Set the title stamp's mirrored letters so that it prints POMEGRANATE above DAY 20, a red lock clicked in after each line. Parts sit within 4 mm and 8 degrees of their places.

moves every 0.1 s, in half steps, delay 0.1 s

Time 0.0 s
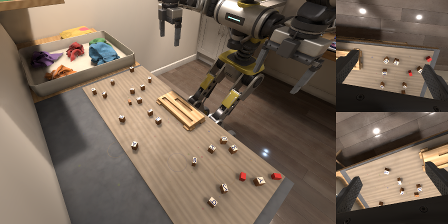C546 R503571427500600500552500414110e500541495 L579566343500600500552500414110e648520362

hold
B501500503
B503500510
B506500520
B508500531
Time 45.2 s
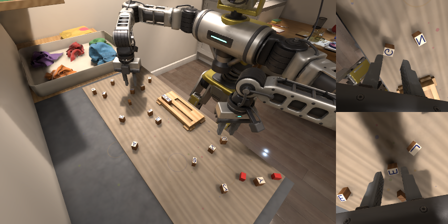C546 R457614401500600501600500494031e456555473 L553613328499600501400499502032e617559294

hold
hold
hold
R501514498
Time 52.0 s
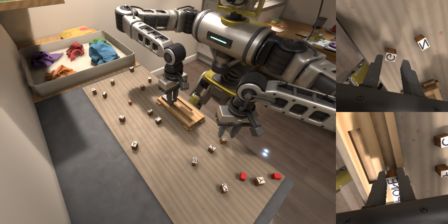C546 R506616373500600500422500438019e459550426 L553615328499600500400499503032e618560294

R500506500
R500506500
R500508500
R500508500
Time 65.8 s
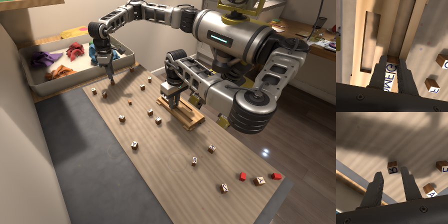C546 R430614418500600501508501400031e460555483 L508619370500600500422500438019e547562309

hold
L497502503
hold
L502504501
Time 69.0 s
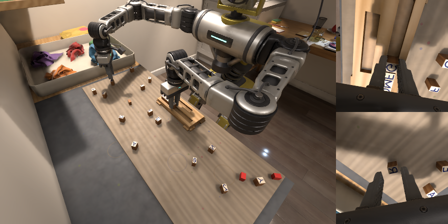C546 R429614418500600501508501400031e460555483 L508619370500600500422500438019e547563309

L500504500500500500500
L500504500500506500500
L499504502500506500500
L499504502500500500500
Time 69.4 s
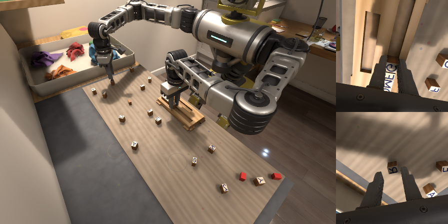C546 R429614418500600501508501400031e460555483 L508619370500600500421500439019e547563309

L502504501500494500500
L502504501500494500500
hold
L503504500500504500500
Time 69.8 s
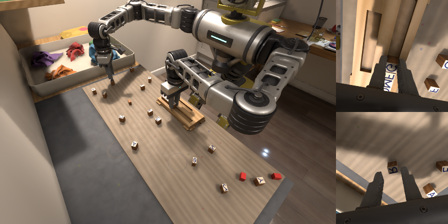C546 R429614418500600501508501400031e460555483 L508619370499600500423499436019e547563309

L503504500500508500500
L501504498500504497500
L503504497500496497500
L503504497498492499500
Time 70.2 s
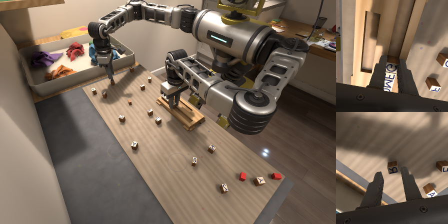C546 R429614418500600501508501400031e460555483 L508619370500600500421500438019e547563309

L501504496498496499500
L500504494498504499500
L498504496500508500500
hold
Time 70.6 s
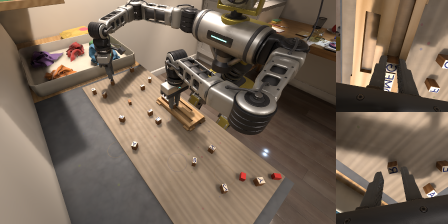C546 R429614418500600501508501400031e460555483 L508619370500600500421500438019e547563309

L497504500498496499500
L497504500498492499500
L497504500
L496504502502500501500
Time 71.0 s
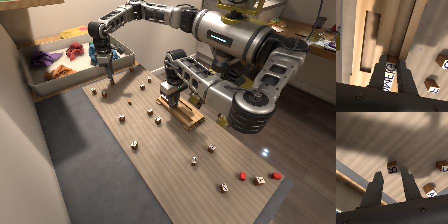C546 R430614418500600501508501400031e460555483 L508619370500600500423500437019e547563309

L497502503499506502500
L499504502499506502500
L500504503500500500500
L502502501500494500500
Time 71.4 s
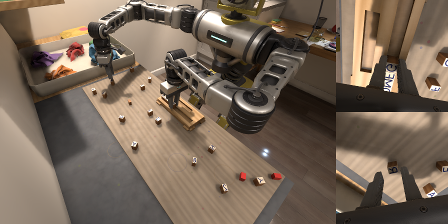C546 R429614418500600501508501400031e460555483 L508619370500600500421499439019e546563310

L506504500500494500500
L506504500501500498500
L504504498501506498500
L505504497
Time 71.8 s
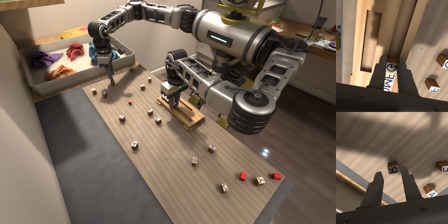C546 R429614418500600501508501400031e460555483 L508619370499600500422500437019e547563309

L504504495
L504504495498496499500
L501504496498494499500
L498504496
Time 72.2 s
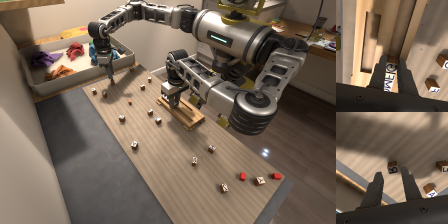C546 R429614418500600501508501400031e460555483 L509619370499600500422499437019e547563309

L497504497498504499500
L497504500498506499500
L497504500
L496504499500498500500
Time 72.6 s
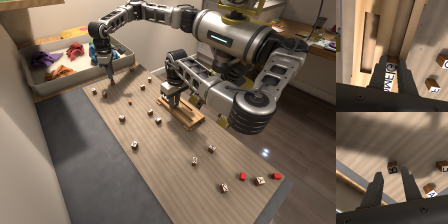C546 R430614418500600501508501400031e460555483 L508619370500600500421500439019e547563309

L497504500502494501500
L497502503
L496502502499502502500
L497504500500506500500
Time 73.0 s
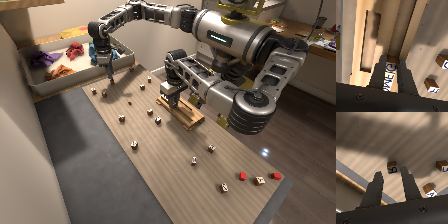C546 R429614418500600501508501400031e460555483 L508619370500600500422500437019e547563309

L498504499500504500500
L500502500500498500500
L501502498500494500500
L501504498500494500500
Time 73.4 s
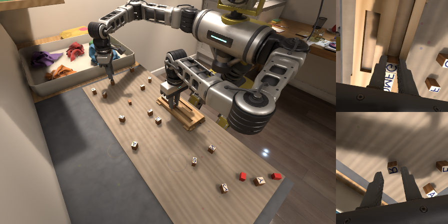C546 R429614418500600501508501400031e460555483 L508619370500600500422500438019e547563309

L501504498500500500500
L501504498498506499500
L503504497498506499500
L503504497500502500500
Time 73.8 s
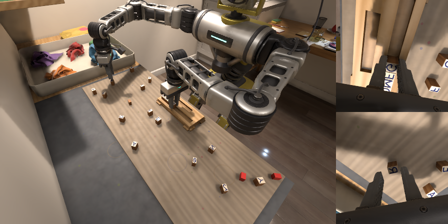C546 R429614418500600501508501400031e460555483 L508619370500600500421500438019e547563309

L503504497500494500500
L503504497498492499500
L500504497498498499500
L498504499498506499500
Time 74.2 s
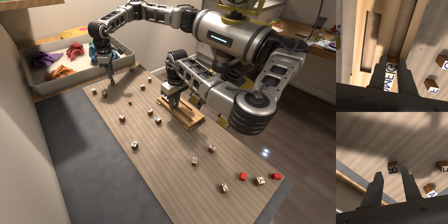C546 R429614418500600501508501400031e460555483 L508619370499600500423500436019e547563309

L498504499498508499500
L498504499500502500500
L498504499500496500500
L499502502500492500500
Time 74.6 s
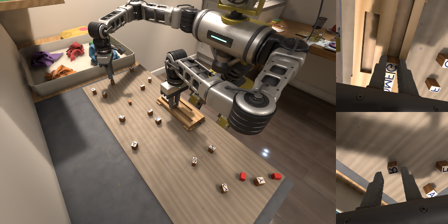C546 R430614418500600501508501400031e460555483 L508619370500600500421500439019e547563309

hold
L497504500500502500500
L499504502500508500500
L500504503
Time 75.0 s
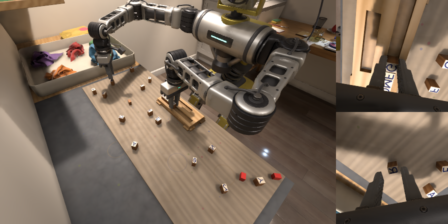C546 R430614418500600501508501400031e460555483 L508619370500600500422500438019e547563309

L502504501500498500500
L502502501500494500500
L504504501
L503504500500502500500
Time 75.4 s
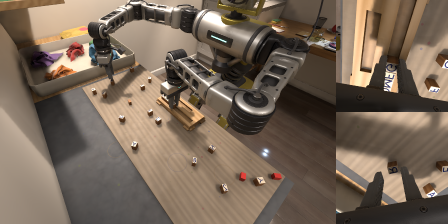C546 R429614418500600501508501400031e460555483 L508619370500600500423499437019e547563309

L503504497501506498500
hold
hold
L501504496498494499500
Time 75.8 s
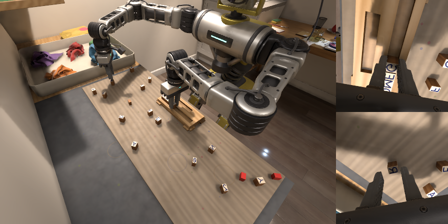C546 R429614418500600501508501400031e460555483 L508619370499600501421500439019e547564309

L500504494498492499500
L497504497498498499500
L497504497500506500500
L496504499500506500500
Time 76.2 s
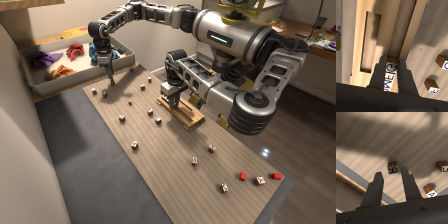C546 R430614418500600501508501400031e460555483 L508619370500600500422500437019e547564309

L494504500
L496504502499496502500
L495502503500492503500
L493502505502496501500
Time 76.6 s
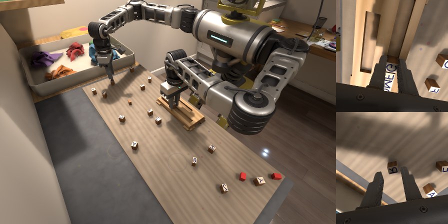C546 R430614418500600501508501400031e460555483 L508619370500600500422500437019e547564309

L495504503500504500500
L499504502499508502500
L501502498
L503504500500496500500
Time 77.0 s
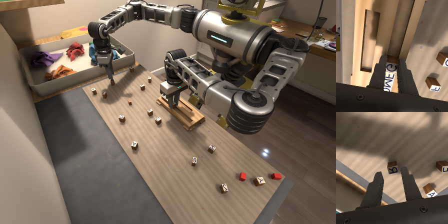C546 R429614418500600501508501400031e460555483 L508619371500600500421499439019e546564310

L504504498500492500500
L503504497
L503504497501502498500
L503504497500508497500
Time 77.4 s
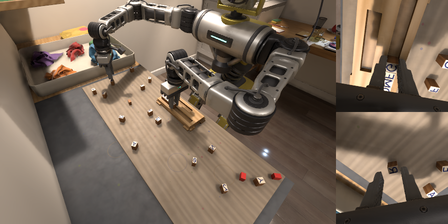C546 R429614418500600501508501400031e460555483 L508619370499600500423499437019e547564309

hold
L503504497498498499500
L501504498500492500500
hold
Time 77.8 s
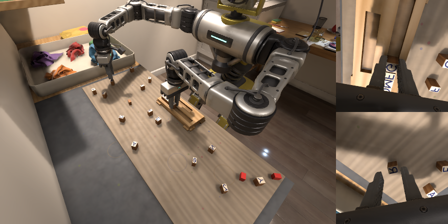C546 R429614418500600501508501400031e460555483 L508619370499600500422500438019e547564309

L501504498498500499500
L498504499498506499500
L498504499500506500500
L500504500500500500500
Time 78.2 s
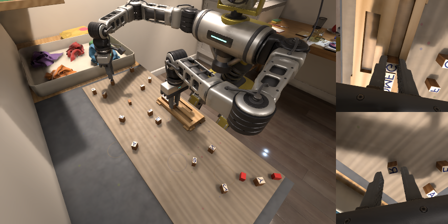C546 R430614418500600501508501400031e460555483 L508619370500600500421500439019e547564309

L500504500500494500500
L499504502500494500500
L499504502500498500500
L499504502500504500500
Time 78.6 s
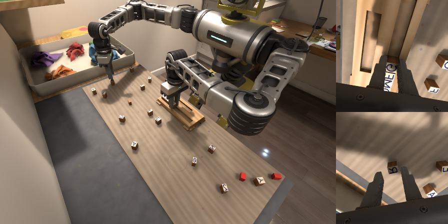C546 R430614418500600501508501400031e460555483 L508619370500600500423500437019e547564309

L500502500500508500500
L500504503500504500500
L502504501500496500500
L502504501501492498500
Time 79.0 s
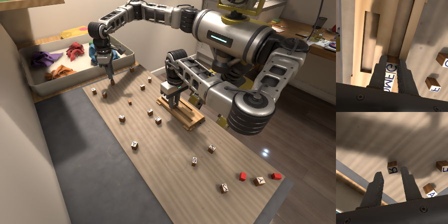C546 R429614418500600501508501400031e460555483 L508619370499600500421499439019e547564309

L503504500
L501504498500502500500
L501504498500508500500
L503504497
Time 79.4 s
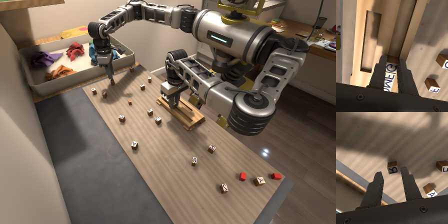C546 R429614418500600501508501400031e460555483 L508619370499600500422500438019e547564309

L501504496498498499500
L500504497498492499500
hold
L498504499500500500500
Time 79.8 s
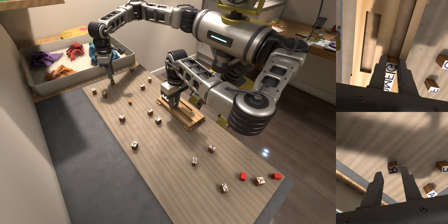C546 R430614418500600501508501400031e460555483 L508619370500600500423500437019e547564309

L496504499500506500500
L497504500500506500500
L496504502500500500500
L497504503500494500500
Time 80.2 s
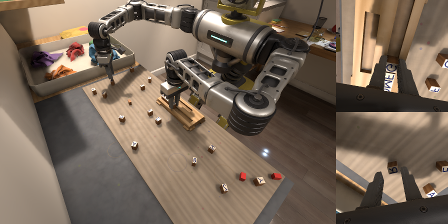C546 R430614418500600501508501400031e460555483 L508619370500600500421500439019e547564309

L497504503500494500500
hold
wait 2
L499502502
L499500502500504500500
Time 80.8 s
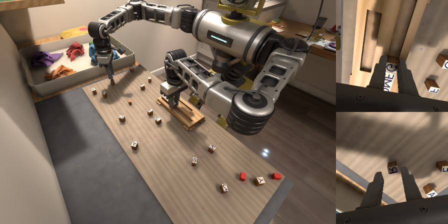C546 R430614418500600501508501400031e460555483 L508619370500600500423500436019e547564310

L497500503
hold
hold
L497500503
